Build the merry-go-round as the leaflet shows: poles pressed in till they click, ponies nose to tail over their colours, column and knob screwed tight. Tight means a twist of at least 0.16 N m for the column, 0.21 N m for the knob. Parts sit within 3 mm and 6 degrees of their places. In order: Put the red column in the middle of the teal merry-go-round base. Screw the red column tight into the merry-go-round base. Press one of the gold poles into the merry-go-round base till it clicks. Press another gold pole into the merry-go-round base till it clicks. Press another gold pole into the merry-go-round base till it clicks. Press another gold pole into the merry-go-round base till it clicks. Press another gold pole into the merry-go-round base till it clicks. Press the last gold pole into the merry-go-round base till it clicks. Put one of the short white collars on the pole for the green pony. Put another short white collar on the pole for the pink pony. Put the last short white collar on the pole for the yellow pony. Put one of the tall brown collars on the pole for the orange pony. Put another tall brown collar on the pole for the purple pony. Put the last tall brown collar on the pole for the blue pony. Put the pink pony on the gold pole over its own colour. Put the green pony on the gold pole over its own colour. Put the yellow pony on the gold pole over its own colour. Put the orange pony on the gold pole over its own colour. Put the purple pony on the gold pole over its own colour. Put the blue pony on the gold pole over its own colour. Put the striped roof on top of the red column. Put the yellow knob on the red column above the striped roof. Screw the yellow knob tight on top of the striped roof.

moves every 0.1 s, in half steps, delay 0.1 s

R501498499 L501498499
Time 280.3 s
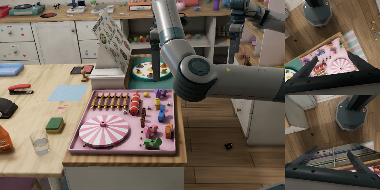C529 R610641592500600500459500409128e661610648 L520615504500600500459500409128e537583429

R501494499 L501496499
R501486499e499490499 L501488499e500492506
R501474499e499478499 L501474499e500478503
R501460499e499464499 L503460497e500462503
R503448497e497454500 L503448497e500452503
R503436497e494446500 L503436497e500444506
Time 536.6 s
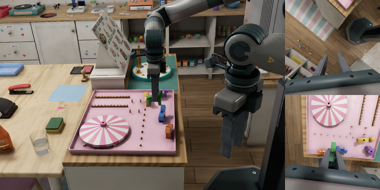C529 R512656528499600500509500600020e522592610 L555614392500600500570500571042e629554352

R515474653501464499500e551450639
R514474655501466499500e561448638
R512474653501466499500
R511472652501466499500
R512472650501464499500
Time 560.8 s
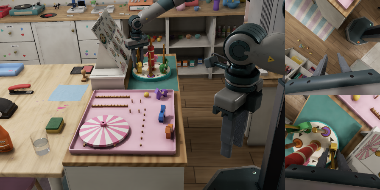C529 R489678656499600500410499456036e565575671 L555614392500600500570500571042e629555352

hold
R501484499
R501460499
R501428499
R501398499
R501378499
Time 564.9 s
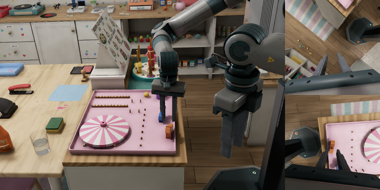C529 R524673510500600500404499527034e526608595 L554614392500600500570500571042e629555352

R501498501
hold
hold
R501498504
hold
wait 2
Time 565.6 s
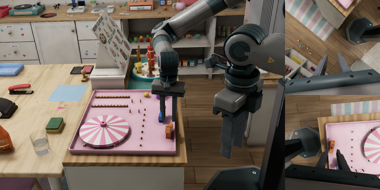C529 R524673510500600500404499527034e526608595 L555614392500600500570500571042e629555352

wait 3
R506516500
R507536499499502499500
R507552499
R504556499
R503556500
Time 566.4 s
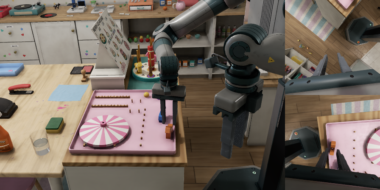C529 R525679510500600500404500528034e527610595 L555614392500600500570500571042e629555352

R503552500
R503536500
R503520500
hold
hold
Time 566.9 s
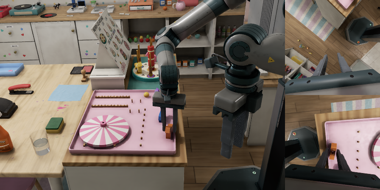C529 R525687510500600500404500528034e530614594 L555614392500600500570500571042e629555352

hold
R501498501500500503466
hold
R503498503500500500500
hold
hold
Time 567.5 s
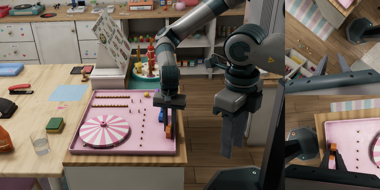C529 R525687510499600500404499528019e530614594 L555614392500600500570500571042e629555352

hold
R500474503
R501446504
R501408504
R503382509500504500500
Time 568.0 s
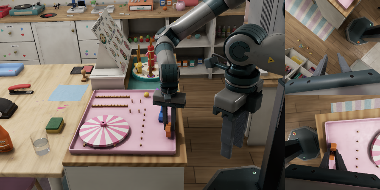C529 R525684510500600500404500528020e529613595 L555614392500600500570500571042e629555352

R503378535500516500500
R508392572501528499500
R512422609501542499500
R513446633501552499500
R511460643501558499500
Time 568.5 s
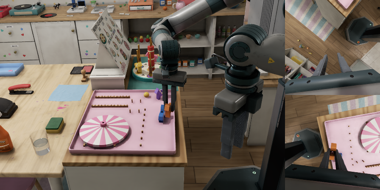C529 R526663518500600499408500540020e526605604 L555614392500600500570500571042e629555352

R508464643501558499500
R507468647501560499500
R508470652500560500500
R511472652500560500500e575454641
R512472650501560501500
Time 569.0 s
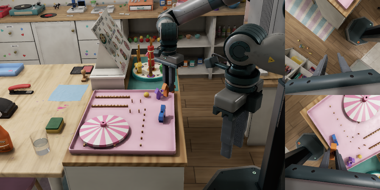C529 R527656548500600499432500574020e536600632 L555614392500600500570500571042e629554352

R512470645501558499500
R513472642501558499500
R510472639501560499500
R511474638501560499500
R513474642500560500500
